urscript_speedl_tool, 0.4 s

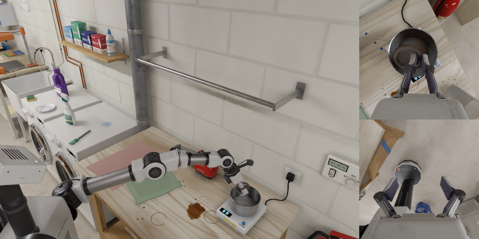R 15 808 301, 0 100 0, 0 0 -100, 96. L 300 926 932, 50 87 -1, 18 -12 -98, 12. Camera 1100, 0 50 87, 100 1 0

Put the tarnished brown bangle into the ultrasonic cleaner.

speedl(in_tool([0.000, 0.000, 0.000, 0.00, 0.00, 0.00]), a=5) # right
rq_move(0) # right
speedl(in_tool([-0.055, -0.013, 0.112, 0.10, 0.00, -0.11]), a=5) # left
rq_move(255) # left
